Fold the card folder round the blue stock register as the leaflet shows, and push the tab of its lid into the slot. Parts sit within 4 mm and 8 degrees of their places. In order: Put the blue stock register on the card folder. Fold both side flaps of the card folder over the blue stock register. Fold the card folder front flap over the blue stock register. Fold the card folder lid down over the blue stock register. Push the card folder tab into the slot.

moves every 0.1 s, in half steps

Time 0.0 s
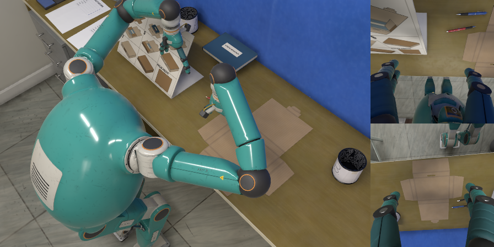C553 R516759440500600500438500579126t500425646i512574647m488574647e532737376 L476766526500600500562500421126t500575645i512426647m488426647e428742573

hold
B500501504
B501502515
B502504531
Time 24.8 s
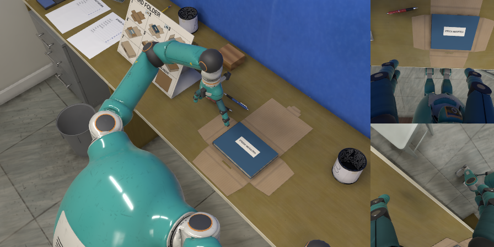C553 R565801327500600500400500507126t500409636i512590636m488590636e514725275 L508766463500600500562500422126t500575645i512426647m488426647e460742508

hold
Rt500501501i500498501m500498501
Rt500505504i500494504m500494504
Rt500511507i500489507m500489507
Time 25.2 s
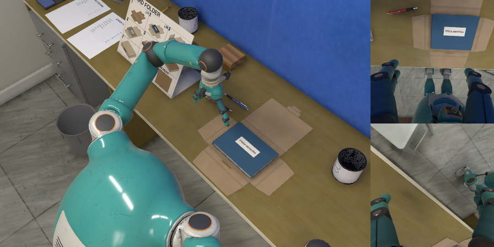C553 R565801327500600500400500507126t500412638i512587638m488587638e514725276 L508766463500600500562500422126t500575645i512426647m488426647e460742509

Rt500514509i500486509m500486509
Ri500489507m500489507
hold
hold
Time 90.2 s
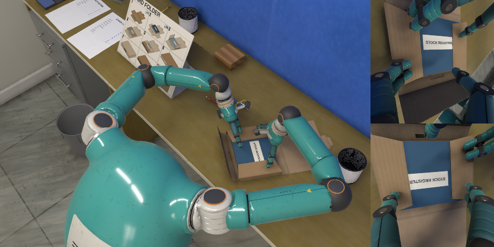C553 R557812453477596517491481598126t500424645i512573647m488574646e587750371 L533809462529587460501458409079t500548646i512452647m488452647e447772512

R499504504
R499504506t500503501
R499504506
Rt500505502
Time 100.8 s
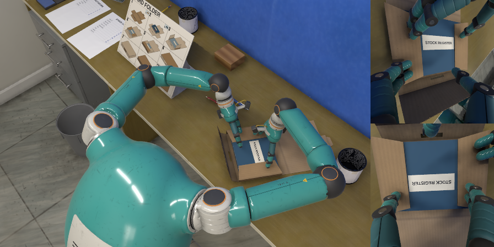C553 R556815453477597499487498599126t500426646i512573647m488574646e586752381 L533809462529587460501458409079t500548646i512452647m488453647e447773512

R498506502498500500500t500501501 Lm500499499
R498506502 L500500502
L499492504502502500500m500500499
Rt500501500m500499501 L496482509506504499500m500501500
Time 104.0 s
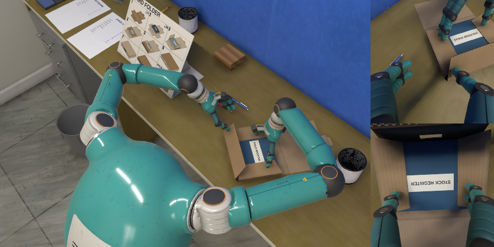C553 R555816453477597498487499599126t500426646i512573647m488574646e585752382 L526808485565575489475507403079t500549646i512452647m488452647e419773518

L515506501496498491500
L515508503495500489500
Rt500501500 L513510503497500488500
L511510504498500490500
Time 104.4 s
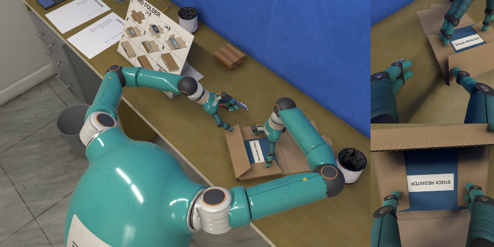C553 R555816453477597498487499599126t500426646i512573647m488574646e585752382 L529810486570570487476506403080t500549646i512452647m488452647e418777518

L511510502498500490500
Rm500496502 L509512502498500490500
L507512503496500491500
Rt500502501 L504512501496498491500e487512497
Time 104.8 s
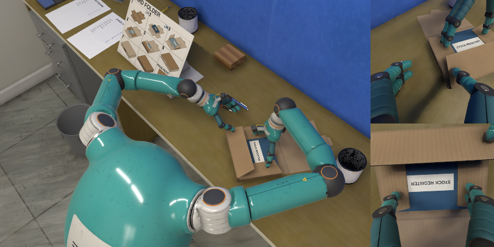C553 R555816453477597499487499599126t500426646i512573647m488574647e585752382 L530811486575564485476505403080t500549646i512452647m488452647e416780517

L504512501498498490500
Rm500495501 L502512500498500490500
L502510500498500490500
Rt500502501 L500510500498500492500
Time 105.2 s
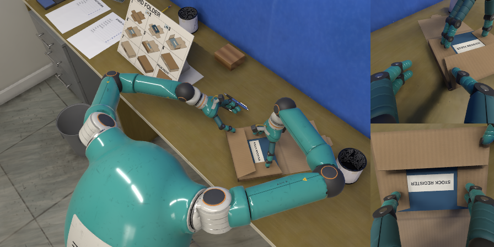C553 R555816453477597498487499599126t500426646i512573647m488574646e585752382 L531813486580558484477505403079t500548646i512452647m488452647e413783516

Rt500503501 L500508500
hold
Rm500496502 Lt500501500
L502504500
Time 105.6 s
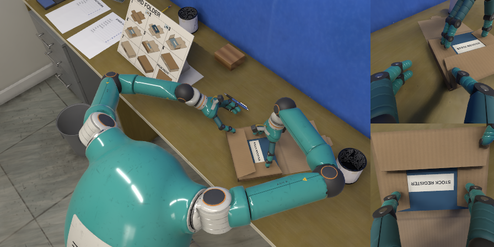C553 R555816453477597498487499599126t500426646i512573647m488574646e585752382 L531814486580557484477504403079t500548646i512452647m488452647e412784516

hold
hold
Lt500502500
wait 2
L500504500t500502500
Rm500496502 L500506500t500502500
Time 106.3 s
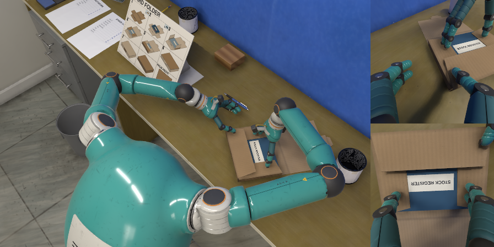C553 R555816453477597498487499599126t500426646i512573647m488574647e585752382 L531814486580557484477505403079t500548646i512452647m488452647e412784516

Rt500503501 L500508500500500500500t500502500
Rt500503502 L500508498t500502500
R500502500 Lt500502499
R500496502
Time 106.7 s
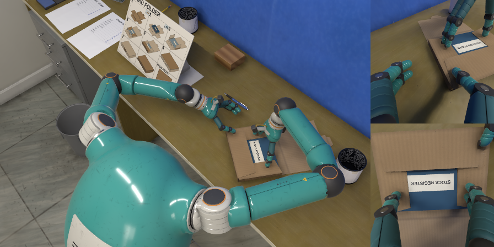C553 R555815453477597498487499599126t500427647i512573647m488574647e585752382 L531815486581557484477504403079t500549645i512452647m488452647e412785515

R502492502
R502488502t500501500
R504486499t500500499
R504486499t500498499m500500499
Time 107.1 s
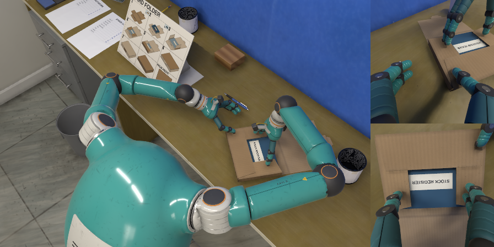C553 R556813453477597498487499599126t500429647i512573647m488571648e585751382 L531815486581557484477504403080t500549645i512452647m488452647e412785515

R504492501500498498500t500497498m500502498 Lt500502501
R505496503502494498500t500500498i500497499m500500498
R509494502502486498500t500503501i500497501m500499500
R517492502502480498500t500502500i500498500m500498500
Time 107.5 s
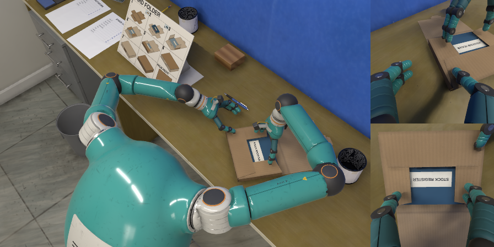C553 R557811454479598497482499598125t500429646i512571647m488570647e585750382 L531815486581557484477504403080t500549645i512452647m488452647e412785515

R524490505503474497500t500504500i500496500m500496500
R526488506503470497500t500507499i500492499m500492499
R528488508503468495500t500505499i500491499m500496499
R531490509503466495500t500505499i500495499m500494499
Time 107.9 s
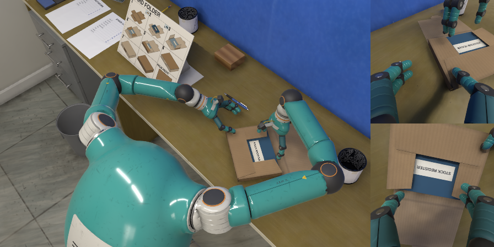C553 R563809455482598495461497592111t500435646i512563647m488563647e585750384 L531814486580557483477504403080t500549645i512452647m488452647e412785515

R531494509505464495500t500508500i500496500m500495500e497492513
R531496509505464495500t500508500i500495500m500491500
R531498511505466495500t500508500i500495500m500494500
R532500513505466495500t500507500i500492500m500491500
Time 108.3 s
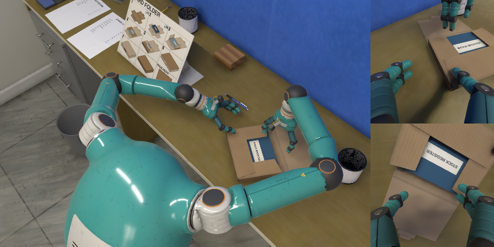C553 R570808457487599495438496578096t500443646i512558647m488556646e584749386 L531814486580557483477504403080t500549645i512452647m488452647e412785515

R532504513505466497500t500506500i500495500m500494500
R530504514505464497500t500506500i500492500m500494500
R530506514505464497500t500506500i500490499m500494500
R530508516505466497500t500506499i500492500m500491496
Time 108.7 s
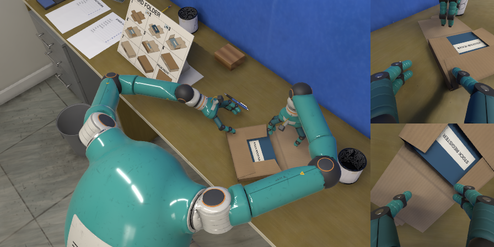C553 R577809460490599496419495558081t500451646i512549646m488549646e584750388 L531814486580557483477504403080t500549645i512452647m488452647e412785515

R531508518505466497500t500507497i500492497m500494499
R531508518505464497500t500507494i500493493m500493493 Lt500501500
R535510517505464497500t500507492m500495493
R537512518507466496500t500506492i500493489m500491488
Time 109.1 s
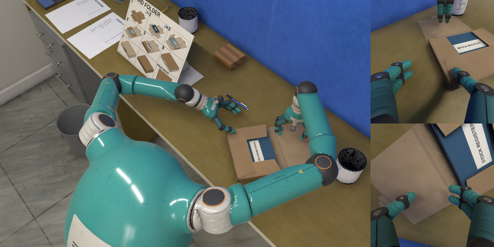C553 R584811464493600497406495535062t500460640i512539641m488539640e583752391 L531814486580557483477504403080t500549645i512452647m488452647e412785515

R540514522507466496500t500509489i500496493m500496493e495502515
R546514522505466497500i500496493m500496493
R554514522506466499500t500505495i500496496m500496497
R563518523506466499500t500502503i500498499m500497499
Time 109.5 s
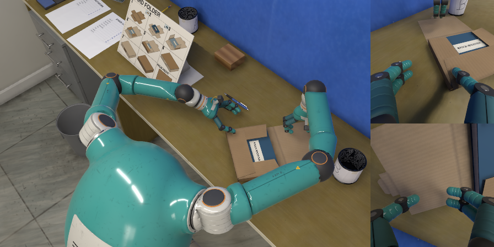C553 R594814469495600500401495509047t500469629i512533632m488532631e581754395 L531815486580557483477504403080t500549645i512452647m488452647e412785515

R567526524504468499500t500502506i500493498m500493498
R565530524504472499500t500496503i500498499m500499500 L500504500502500500500
R549534518503480497500t500499497
R533534509502488498500t500500497i500498499m500499499
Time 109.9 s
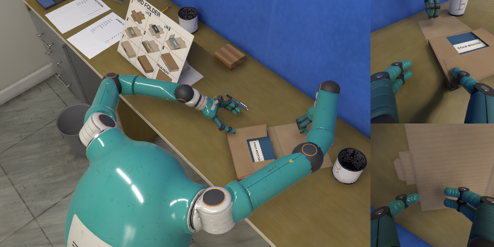C553 R607820473495600502401495489044t500467633i512529631m488529631e576758405 L531814486581557484477504403080t500549645i512452647m488452647e412785515

R519526504t500507497i500494498m500494498
R509518504t500500499i500499500m500499500
R505510503t500500499i500503501m500503501
hold
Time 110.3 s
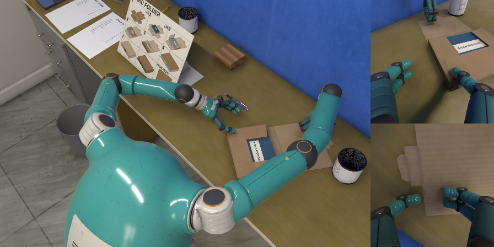C553 R610824474495600502401495487040t500470630i512527630m488527630e574761409 L531814486581557484477504403080t500549645i512452647m488452647e412785515

R500500500
Rm500501500
hold
hold
R498504498 L500506500
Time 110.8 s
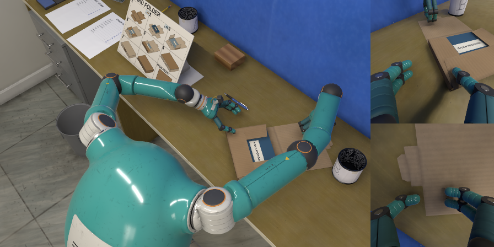C553 R610824474495600502401496487043t500470630i512530631m488530631e574761409 L531814486581557484477504403080t500549645i512452647m488452647e412785515

R495506497498500502500 L500508500
R495506497499500504500 L500510500
R494506499499500504500
L500510500
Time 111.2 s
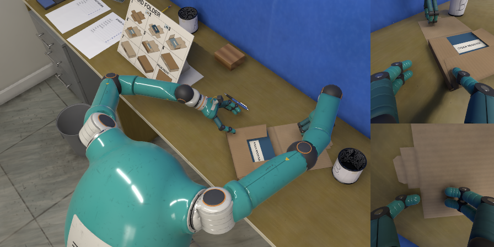C553 R608825473493600501401493487043t500470630i512530631m488530631e574762409 L531815486581556483477504403080t500549645i512452647m488452647e411785515

Lt500500501
hold
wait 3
R500500502
hold
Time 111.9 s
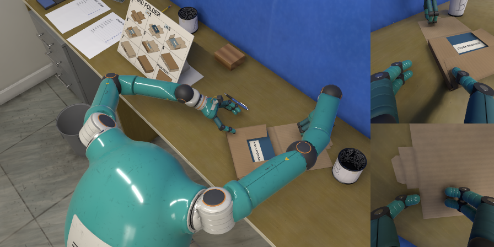C553 R608825474493600501401493487043t500470630i512530631m488530631e574762409 L531815486581556483477504403079t500549646i512452647m488452647e411785515

Lt500500499
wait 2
L500510500
R500504500
hold
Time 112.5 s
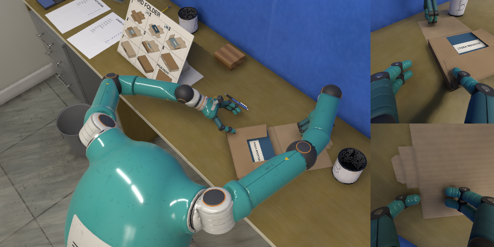C553 R608825474493600501401493487043t500470630i512530631m488530631e574762409 L531815486581556483477504403080t500549645i512452647m488452647e412785515

R500504500 Lt500500501
hold
Rt500499500
hold
R498504500
R496504501
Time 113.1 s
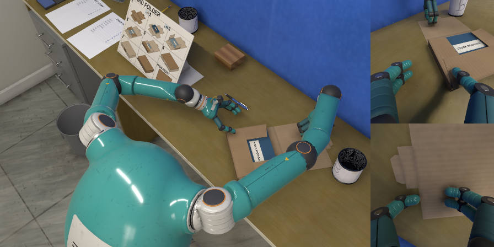C553 R608826474493600501401493487044t500469629i512530631m488530631e574762409 L531815486581556483477504403079t500548645i512452647m488452647e412785515

R496504501
R494502499
R494502499
R494504499
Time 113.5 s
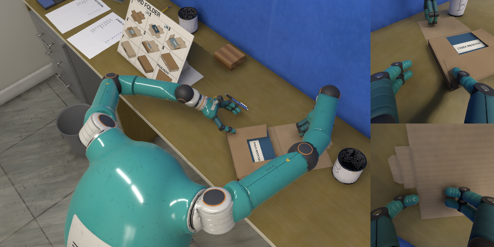C553 R607826474493600501401494487046t500467630i512530631m488530631e575762408 L531815486581556483477504403079t500548645i512452647m488452647e411785515

R494504499t500502500
R492504500t500503500
R492504500t500505500
hold
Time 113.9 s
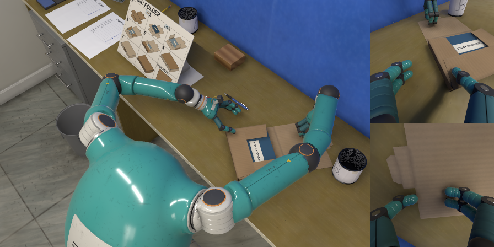C553 R606825474494600501401494487048t500465630i512530631m488530631e575762407 L531815486581556483477504403079t500549645i512452647m488452647e411785515

R494504499t500507499
Rt500508499
R494504499
Rt500509498
Rt500509498
Rt500510497
Rt500510497
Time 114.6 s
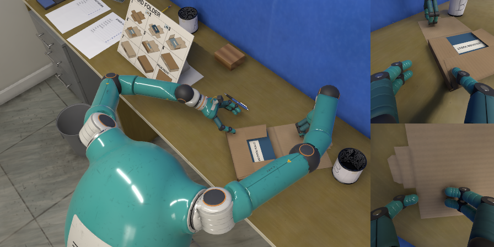C553 R607825473494600501401494487046t500466631i512530631m488530631e576761407 L531815486581556483477504403079t500549645i512452647m488452647e411785515

Rt500510497
R492502502t500510497 Lt500499501
hold
R493500504 Lt500499500
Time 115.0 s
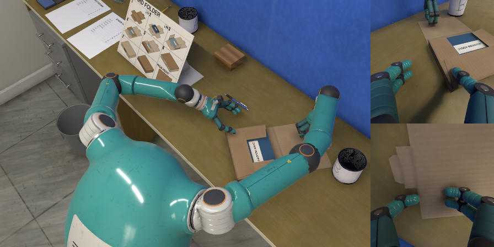C553 R607825473494600501401494487044t500468630i512530631m488530631e576762407 L531815486581556483477503403080t500549646i512452647m488452647e411785515

R493496504
R493494504t500509496
R493492504
R493490504
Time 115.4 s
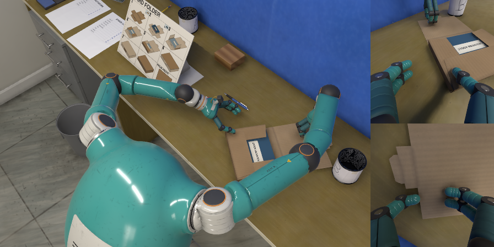C553 R607824473493600501401494487043t500470630i512530631m488530631e575761407 L531815486581556483477504403080t500549645i512452647m488452647e411785515

R493486504
R493484504t500507497
R493482504
R490480502 Lt500498501
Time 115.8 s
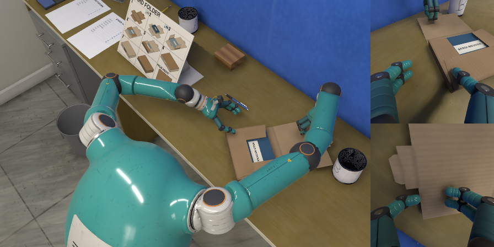C553 R607821473493600501401493487042t500470629i512530631m488530631e576760407 L531815486581556483477504403080t500549645i512452647m488452647e411785515

R490478502
R488476503t500506498
R488474503
R486472503 Lt500498500
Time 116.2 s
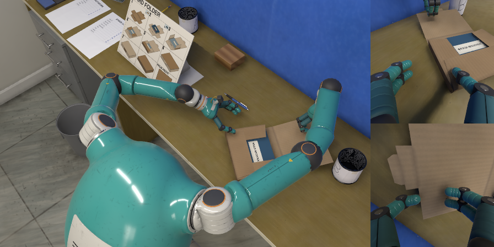C553 R606816473493600501401494487042t500470629i512530631m488530631e576757406 L531815486581556483477504403080t500549646i512452647m488452647e411785515

R484472504t500505498
R484472504
R484472504
R484472504498498502500
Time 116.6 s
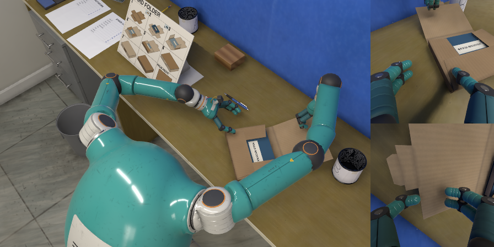C553 R604810473493600501401494487042t500470629i512530631m488530631e577754405 L531815486581556483477504403080t500549645i512452647m488452647e411785515

R482472502499498504500t500504499
R482472502
R482472500499500504500
R482472500499500504500t500504500e499480496
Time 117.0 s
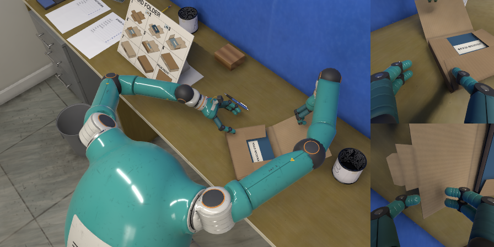C553 R601803473491600500401491487042t500470628i512530631m488530631e577751404 L531815486581556483477504403080t500549645i512452647m488452647e411785515

R482474500499498504500t500503500
R480474501499498506500
R479476499499500506500t500502500
R480478501499500506500
